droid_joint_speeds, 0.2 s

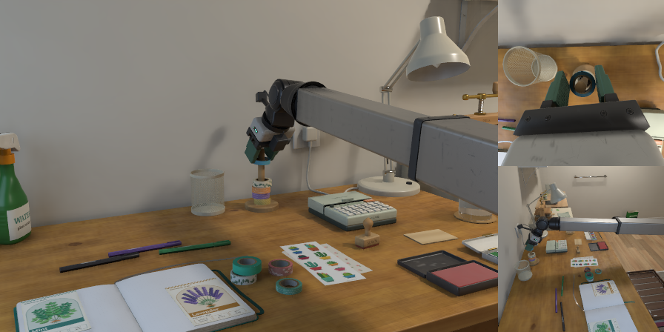R joints 2 95 368 340 7 -57 167, 1295 -30 137, 61 9 -79, 15 -99 1, 44. Camera 185 504 373, 89 -40 -21, -42 -91 -1

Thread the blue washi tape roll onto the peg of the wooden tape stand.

[0.01, -0.10, -0.019, -0.018, 0.08, 0.29, -0.06, 0.54]
